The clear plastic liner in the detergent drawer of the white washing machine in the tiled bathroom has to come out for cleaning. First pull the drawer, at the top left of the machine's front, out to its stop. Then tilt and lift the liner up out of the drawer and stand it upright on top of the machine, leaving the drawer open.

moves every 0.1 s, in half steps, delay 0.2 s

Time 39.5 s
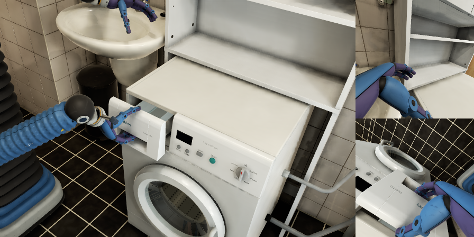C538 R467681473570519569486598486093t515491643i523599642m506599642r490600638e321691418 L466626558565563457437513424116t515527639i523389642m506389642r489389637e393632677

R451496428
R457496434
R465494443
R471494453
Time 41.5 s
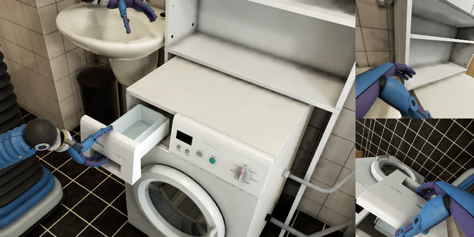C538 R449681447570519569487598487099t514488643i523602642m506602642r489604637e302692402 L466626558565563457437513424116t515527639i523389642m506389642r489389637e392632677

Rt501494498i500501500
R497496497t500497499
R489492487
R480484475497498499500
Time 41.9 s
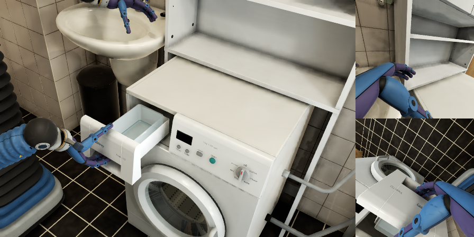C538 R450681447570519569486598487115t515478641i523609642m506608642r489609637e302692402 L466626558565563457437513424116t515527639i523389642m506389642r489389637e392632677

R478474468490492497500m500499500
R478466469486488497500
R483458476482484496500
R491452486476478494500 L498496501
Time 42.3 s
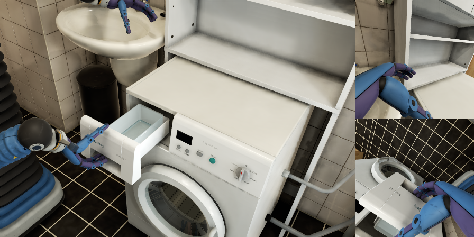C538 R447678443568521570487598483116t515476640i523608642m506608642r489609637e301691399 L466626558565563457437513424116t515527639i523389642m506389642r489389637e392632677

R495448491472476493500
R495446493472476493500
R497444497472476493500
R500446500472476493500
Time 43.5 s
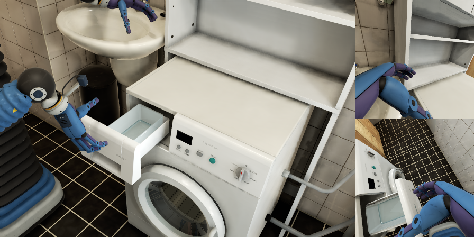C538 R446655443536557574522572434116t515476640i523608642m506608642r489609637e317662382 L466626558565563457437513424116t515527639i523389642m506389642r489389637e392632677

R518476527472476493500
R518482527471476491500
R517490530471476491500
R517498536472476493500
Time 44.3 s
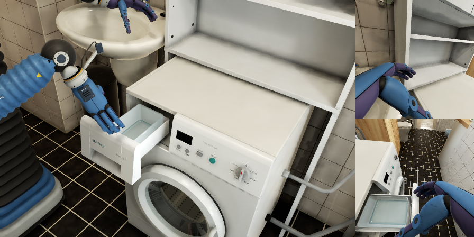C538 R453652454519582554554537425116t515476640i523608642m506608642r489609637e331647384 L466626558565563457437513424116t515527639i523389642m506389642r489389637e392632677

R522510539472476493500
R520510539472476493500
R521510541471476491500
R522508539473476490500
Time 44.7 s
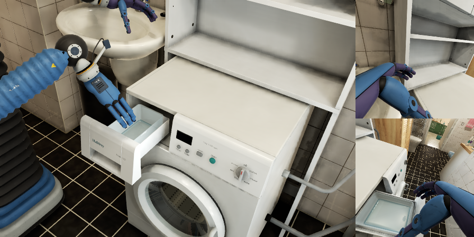C538 R459655462515591539569519430116t515476640i523608642m506608642r489609637e338641388 L466626558565563457437513424116t515527639i523389642m506389642r489389637e392632677

R519504536476478494500
R515504529481484494500
R508502516488490496500e517486513
R501498504
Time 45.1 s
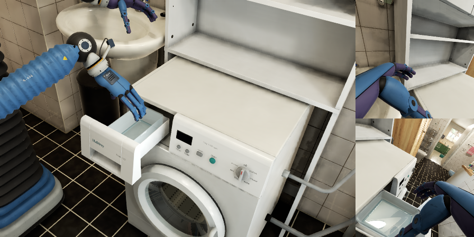C538 R464658469515596523581502441116t515476640i523608642m506608642r489609637e344637392 L466626558565563457437513424116t515527639i523389642m506389642r489389637e392632677

hold
hold
hold
hold
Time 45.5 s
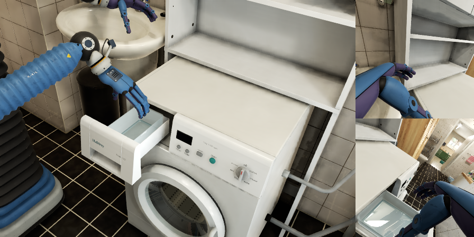C538 R465659471515597518583497445116t515476640i523608642m506608642r489609637e346635393 L466626558565563457437513424116t515527639i523389642m506389642r489389637e393632677

Rt500499499i500501499
Rt500493497i500508496m500505498r500502499
Rt500485492i500518490m500514492r500509495
Rt500479486i499518489m500518489r500517491
Rt500483487i500518487m500519487r501518489
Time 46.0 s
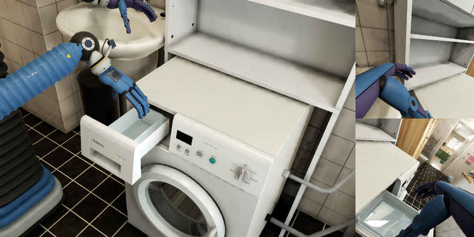C538 R465659471515597519583497445116t515474639i523611641m506609642r489609637e346635393 L466626558565563457437513424116t515527639i523389642m506389642r489389637e392632677

Rm500513491
Rm500508494r500509493
Ri500501499r500507495
Rt500497495
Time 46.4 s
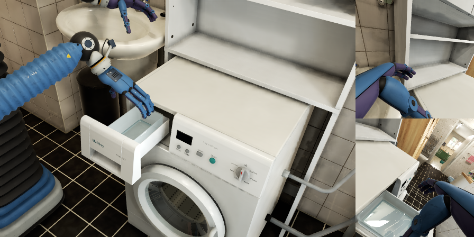C538 R465659471515597519583497445116t516464634i523634626m506632627r490629626e346635393 L466626558565563457437513424116t515527639i523389642m506389642r489389637e392632677

R499506503t500504504i500496503m500496503r500495504
R500524506t500504504i500493506m500492507
R503542509t500505505i500490508m500490508
R504552511i500496504m500496504r500495504
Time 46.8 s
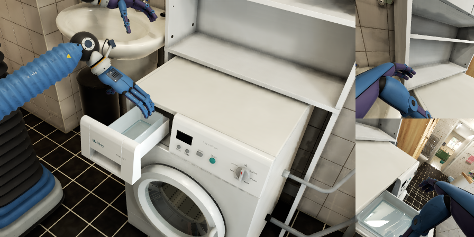C538 R465659471515597519583497445116t515452624i523634626m506634626r490634622e346635393 L466626558565563457437513424116t515527639i523389642m506389642r489389637e392632677

R504554511i500496504m500497503r500495504e502526516
R501552510t500501501i500498502e501524515
R501544508t500502502e501522515
R501540508t500501501i500498501m500498500e499522515
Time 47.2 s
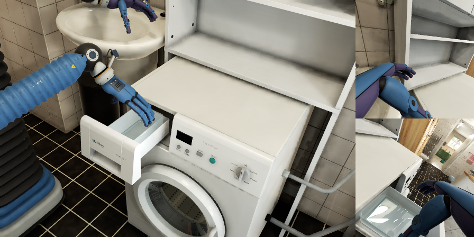C538 R466670473515597519583498445116t515457628i523626633m506626633r490626629e345641396 L466626558565563457437513424116t515527639i523389642m506389642r489389637e393632677

R500534506t500506504i500494502m500497501
R499526503t500501502i500500499m500500499
R500514500i500502499m500501500
Rt500498499
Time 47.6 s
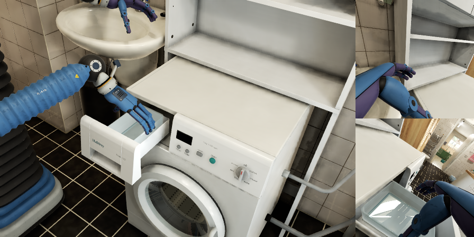C538 R467680475515597519583498445116t515459631i523622635m506623634r490624630e345645398 L466626558565563457437513424116t515527639i523389642m506389642r489389637e392632677

hold
Rt499508503i500499501m500498501r500498501
Rt500510505i500495503m500495503r500495504
Ri500492505m500492505r500492505
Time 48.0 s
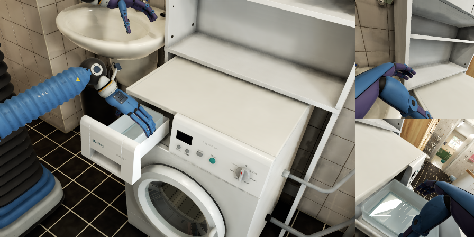C538 R467682475515597519583498445116t515462633i523624634m506624634r490624630e344646398 L466626558565563457437513424116t515527639i523389642m506389642r489389637e392632677

Ri500490506m500490506r500490506
Rt500501501i500489505m500489505r500489504
Rt500504502i500489503m500489503r500489502
Rt500507503i500489501m500490501r500490501
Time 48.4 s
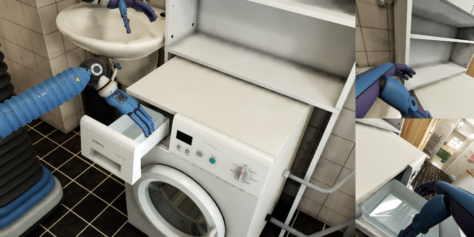C538 R467682475515597519583498445116t515472638i523616639m506615640r490616635e344646398 L466626558565563457437513424116t515527639i523389642m506389642r489389637e392632677

Rt499500500i500499500m500501500r500499500
Rt500515505i500494502m500499500r500498500
Rt500531508i499486502m500494500r500497501
Rt501541508i499477502m500488500r500494501
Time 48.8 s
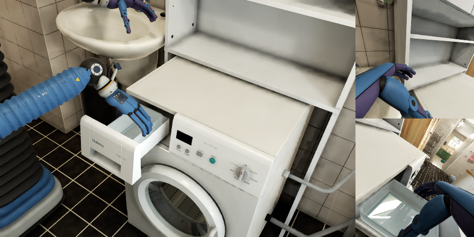C538 R467682475515597519583498445116t515472638i523606642m506607642r490606637e344646398 L466626558565563457437513424116t515527639i523389642m506389642r489389637e392632677

Rm500487500r500493501
Rt501541507i499473501m500484500
hold
Rm500484500
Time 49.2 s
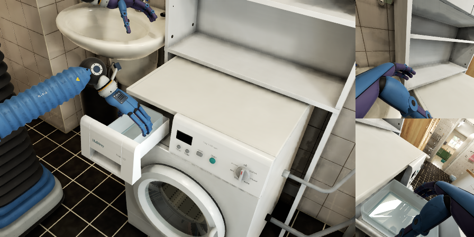C538 R467682475515597519583498445116t515476640i523607642m506608642r490608637e344646398 L466626558565563457437513424116t515527639i523389642m506389642r489389637e392632677

R498496501
R499484504494500502500
R503472508487500507500
R508460512479500512500
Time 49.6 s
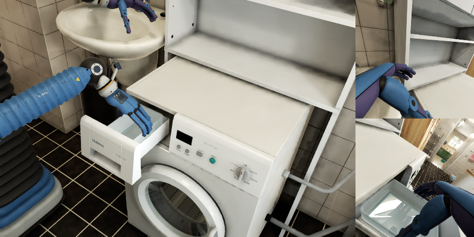C538 R467682475515597519583498445116t515476640i523606642m506607642r490607637e345646398 L466626558565563457437513424116t515527639i523389642m506389642r489389637e392632677

R512454515472500516500
R510456517469500520500e561432552 L496496499
R506462517469500520500e558434556
R505468513469500520500e552438558
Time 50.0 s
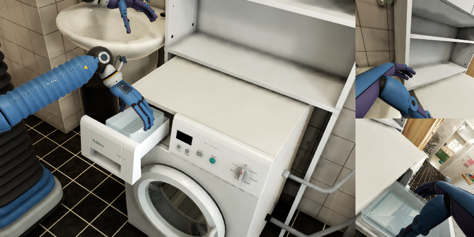C538 R469676477507600505583498445116t515476640i523606642m506607642r490607637e353638404 L466626558565563457437513424116t515527639i523389642m506389642r489389637e392632677

R504472511469500520500e551430558
R503474509469500520500e548418557
R499472504469500520500e542428557
R494466496473500518500
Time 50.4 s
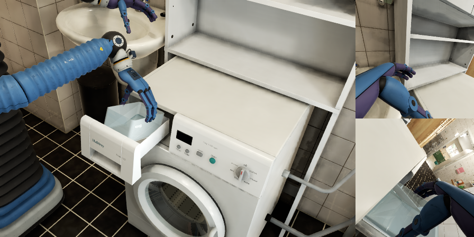C538 R470670478492598483584498445116t515476640i523606642m506607642r490607637e363624414 L466626558565563457437513424116t515527639i523389642m506389642r489389637e393632677

R489460487478498514500
R481458477486500509500
R475458466491500505500
R472448463497502499500
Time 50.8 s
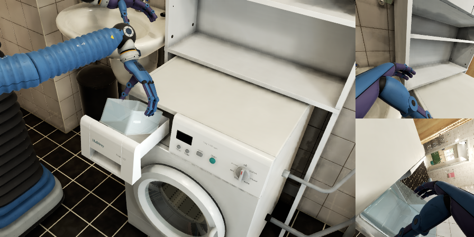C538 R469664477479591464584498446116t517476640i524606642m507607642r490607637e369611422 L466626558565563457437513424116t515527639i523389642m506389642r489389637e393632677

R471442466502502495500e489474468 L492492496
R477442470508502493500t494537505r499495500e489462468
R490452483514500491500t498475495i501515499m500505500e491458474
R498452494517500490500i501518499e486472473 L503500501
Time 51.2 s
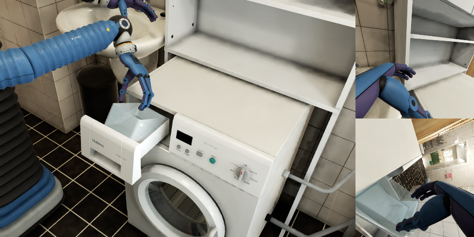C538 R465655472479590462584498446064t517509647i522583643m506594642r490601638e367606415 L466625558565563457437513424116t515527639i523389642m506389642r489389637e393631676

R499452503521500486500t499475494e487492475
R503454509526500484500e488508479
R509458514527502482500t500498499e490516484
R515466518529502481500e492522490
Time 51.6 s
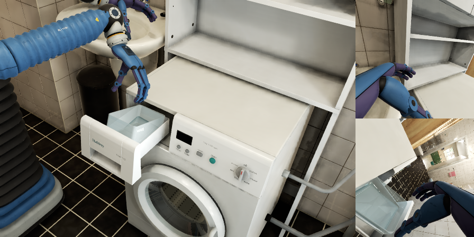C538 R464646470486595473584497446098t515485642i523598643m506598642r489599638e363600408 L466626558565563457437513424116t515527639i523389642m506389642r489389637e392632676

R523476524529500481500t500500499
R534486535527500482500 L497496499
R541494545526500482500 L498496501
R549502553522500486500
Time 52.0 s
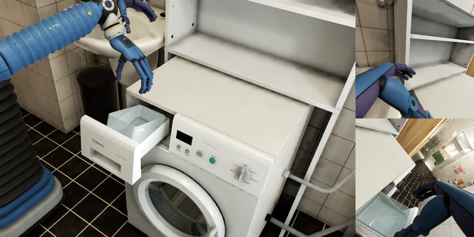C538 R468640475499600493584498445100t515484641i523598642m506598642r489599638e361603404 L466626558565563457437513424116t515527639i523389642m506389642r489389637e393632677

R552506558521500486500e522522545
R558512562520500484500e527488546
R558510560518500485500e526458544
R537504538512500492500e518464532
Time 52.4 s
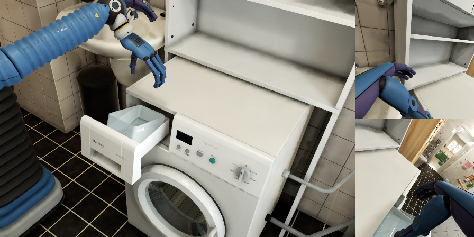C538 R479640487509599510583498445099t515485641i523598642m506598642r489599638e364609411 L466626558565563457437513424116t515527639i523389642m506389642r489389637e392632677

hold
hold
hold
hold
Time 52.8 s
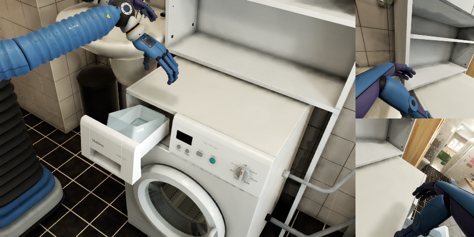C538 R488642496515597519583498445099t515485641i523598642m506598642r489599638e367603416 L466626558565563457437513424116t515527639i523389642m506389642r489389637e393632676

hold
R479504482492500503500t500496500i500504500m500504500r500504500e497484492
R457516462487498507500t500493499i500507500m500507500r500507500e488478472
R444524444483498510500t500491498i500510500m500510500r500510500e480486461
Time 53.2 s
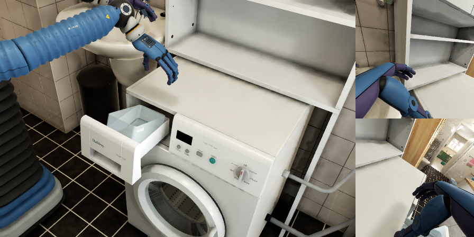C538 R488642496515597519583498445099t515485641i523598642m506598642r489599638e367603415 L466626558565563457437513424116t515527639i523389642m506389642r489389637e392632677

R442534438481498513500t500491497i500510499m500510499r500510499e482498466
R448542444483498512500t500490495i500510497m500511497r500510497e484504472
R457550456484498510500t501489495i500510495m500511495r500510495
R470560468488498508500t501489494i500511493m500511493r500510494
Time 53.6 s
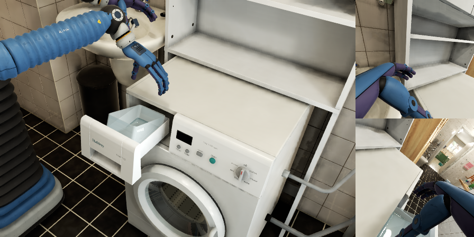C538 R478648485509599508584497446116t515475639i523609642m506609642r489610637e363599407 L466626558565563457437513424116t515527639i523389642m506389642r489389637e393632677

R479564476492498507500t500489493i500511493m500510493r500510493
R484564485t500489491i500511492m500510492r501509493e497528499
R487558492496500501500m500507494r500508494
R490550497r500505496
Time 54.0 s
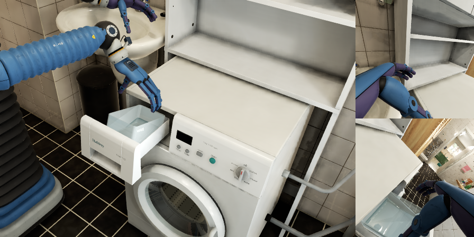C538 R471661477502600499585497447116t515460632i523623635m506623634r489623630e360603402 L466626558565563457437513424116t515527639i523389642m506389642r489389637e392632677

R492546503
R496538501
R497526499
R497512499
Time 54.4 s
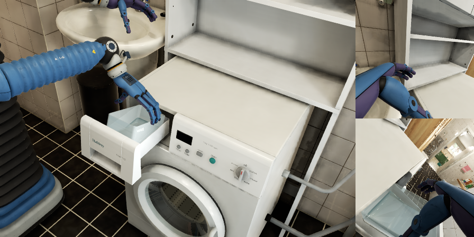C538 R469673476502600497585497447116t515453625i523630629m506630628r489631624e359609402 L466626558565563457437513424116t515527639i523389642m506389642r489389637e393632677

R497502499
hold
Rt500501501i500498501m500499501r500499501
Rt500505504i500495504m500496504r500495504
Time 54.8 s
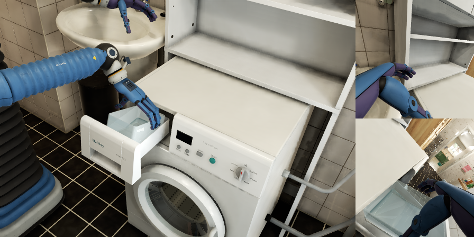C538 R469677476502600497585497448116t515453625i523630629m506630628r489631624e359611402 L466626558565563457437513424116t515527639i523389642m506389642r489389637e393632677

Rt500508507i500491507m500492507r500492507
Rt500510508i500490508m500490508r500490508
Rt500510506i500489507m500489507r500490507
Rt500509505i500489506m500490506r500489506
Rt500508504i500489504m500490505r500489504
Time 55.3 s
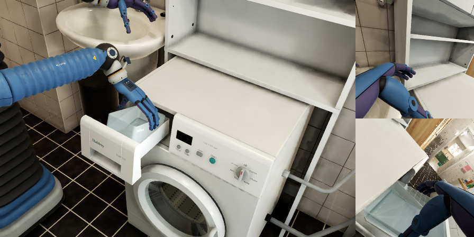C538 R469677476502600497585497448116t515461633i523622636m506623635r489623631e359612402 L466626558565563457437513424116t515527639i523389642m506389642r489389637e392632677

Rt500504502i500489502m500489503r500489502
Rt500503501i500501500m500489501r500489501
Rt499509504i500497501m499500500r500498501
Rt499526508i499488502m500499500r500497501
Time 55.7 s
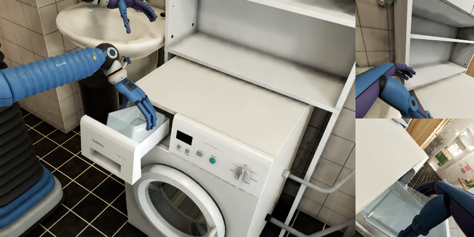C538 R469677476502600497585497447116t516470638i523609642m506610642r489610637e359611402 L466626558565563457437513424116t515527639i523389642m506389642r489389637e392632677

Rt499538509i499478503m500493501r501495501
Rt500540508i499476502m500488500
Rt500538507m500487500
Ri498475502
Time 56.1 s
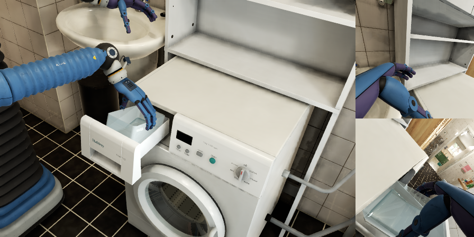C538 R469677476502600497585497447116t515475639i523609642m506610642r489610637e359611402 L466626558565563457437513424116t515527639i523389642m506389642r489389637e392632677

hold
Rt500536507
R498496501498500501500
R502488506487500507500
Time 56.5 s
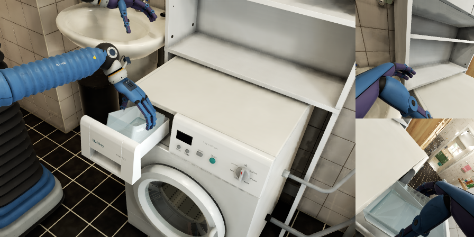C538 R469677476502600498585497447116t515476640i523610642m506610642r489610637e359611402 L466626558565563457437513424116t515527639i523389642m506389642r489389637e393632677

R505480513476502515500
R505472520469502520500
R502472518467502520500
R500474511470502517500
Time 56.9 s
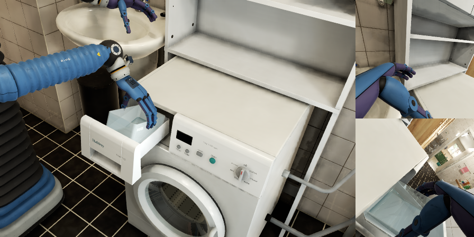C538 R470676477496599489585498447116t515476640i523610642m506610642r489610637e363608408 L466626558565563457437513424116t515527639i523389642m506389642r489389637e392632677

R496474501474502516500
R490474489483502510500
R484472480
R482468473t501535507r500492502 L497496497
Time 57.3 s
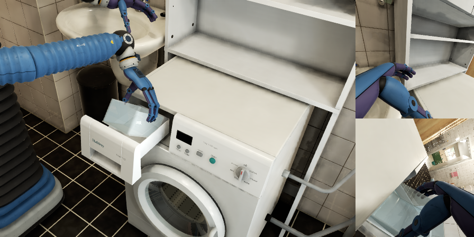C538 R470671478482593469584498446116t515476640i523610642m506610642r489610637e370602421 L466626558565563457437513424116t515527639i523389642m506389642r489389637e393632676

R480464473501500497500
R484458478507500495500
R486452479513500493500
R490446484517500490500
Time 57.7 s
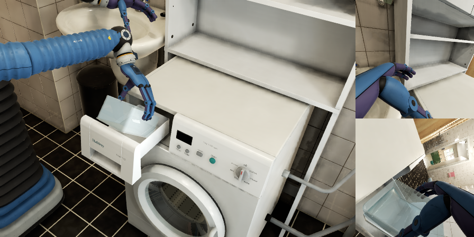C538 R466666473481592466584497446116t515476640i523610642m506610642r489610638e368598416 L466626558565563457437513424116t515527639i523389642m506389642r489389637e393632676

R493442487521500486500
R495442493524500483500e478498461
R497446499526500482500e479502465
R503448509529500481500e481510471 L496496501
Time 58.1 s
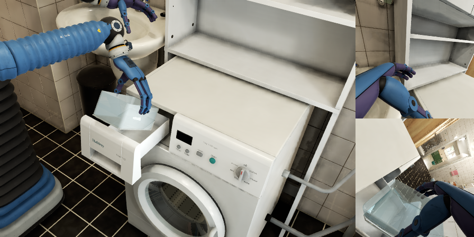C538 R465656471488597477584497446116t515476640i523610642m506610642r489610638e363597407 L466626558565563457437513424116t515527639i523389642m506389642r489389637e393632676

R510452516529500481500e486516479
R519458523529500481500t500534507i499474503m501486501r501493501e492522488
R525470529528500484500e501528502
R531484538526500484500e507534513
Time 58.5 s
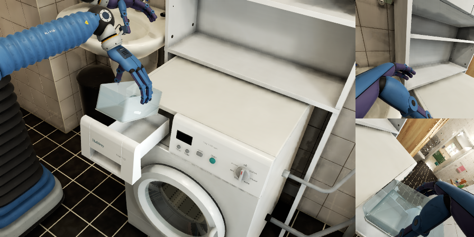C538 R467646473502600497584497445116t515476640i523610642m506610642r489610638e358597399 L466626558565563457437513424116t515527639i523389642m506389642r489389637e392632677

R535492545524500483500e512536521 L497494499
R540504552522500484500e518540532
R547508553519500487500e524536544
R555508559516500490500e532528559
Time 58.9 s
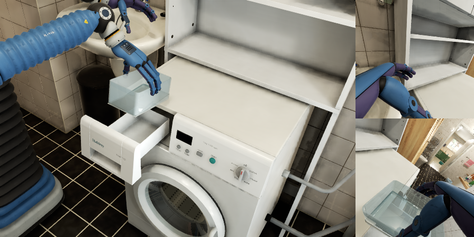C538 R475643482513598516583498445116t515476640i523609643m506610642r489611638e358603400 L466626558565563457437513424116t515527639i523389642m506389642r489389637e392632677

R554506557510500492500e537522568 L497496499
R534504537506500494500t502533507r500493501e525514546
R511498513
hold
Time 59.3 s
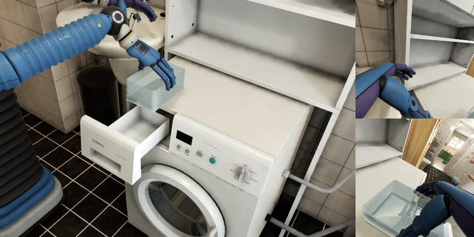C538 R486645494519595526583498445116t514476640i523609643m506610642r489610638e364609410 L466626558565563457437513424116t515527639i523389642m506389642r489389637e392632677

hold
hold
hold
R511498513e515482524
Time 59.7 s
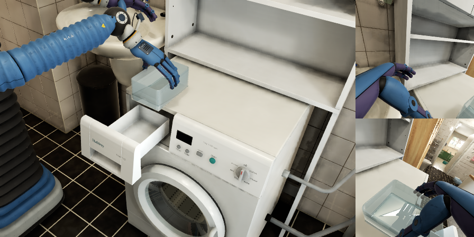C538 R488645496521594527583498445116t515476640i523609643m506610642r489610638e365609411 L466626558565563457437513424116t515527639i523389642m506389642r489389637e393632676

R525500529e526466544
R540500545e534474566
R547502553e535494581
R551504560e538502595
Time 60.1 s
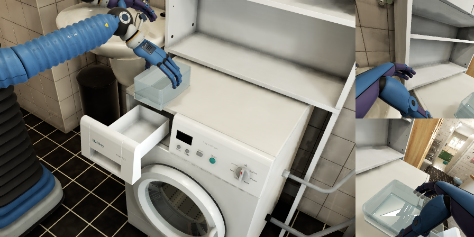C538 R491646499521594527583498445116t515476640i523609643m506610642r489610638e367605415 L466626558565563457437513424116t515527639i523389642m506389642r489389637e392632677

R551504558t503532507i498474502m500487501e534502596
R543504548
R534504535
R522508520
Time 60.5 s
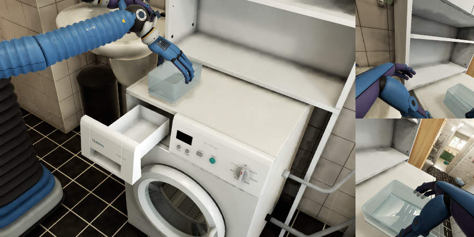C538 R502648511520594527583498445116t515476640i523609643m506610642r489610638e374604431 L466626558565563457437513424116t515527639i523389642m506389642r489389637e393632676

R510510511
R504510505t500532507
R501506504
R500504500
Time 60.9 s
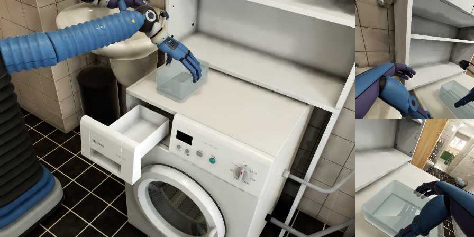C538 R508651517520594527583498445116t517475640i523609643m506610643r489610638e376605441 L466626558565563457437513424116t515527639i523389642m506389642r489389637e393632676

hold
hold
Rt499516505i500487502m500493501r500497501
Rt500501500i500501500m500500501r500501500
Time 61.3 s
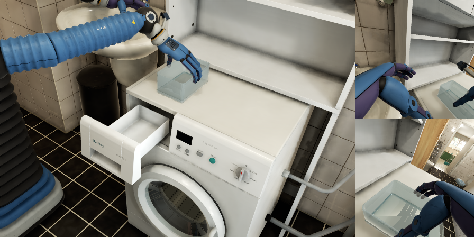C538 R509652517521594527583497445116t516475640i523609643m506610643r489610638e376606442 L466626558565563457437513424116t515527639i523389642m506389642r489389637e393632676

Rt500501500m500501500
Rt500501500m500501499r500501500
R497500499t500499500i500501500m500501499r500501500
Ri500501499m500501499r500502499
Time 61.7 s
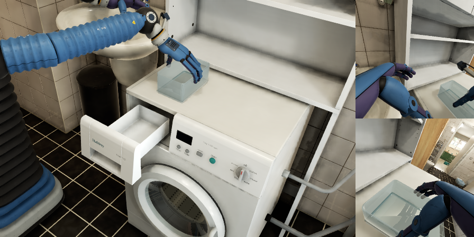C538 R509652517521594527583497445116t516474639i523611642m506611643r489611638e376606442 L466626558565563457437513424116t515527639i523389642m506389642r489389637e393632676

Rt500497499i500505497m500505498r500505497
Rt500493496i500508495m500508495r500508495
Rt499489494i500511494m500511493r500510494
Rt499489493i500509495m500509494r500508495
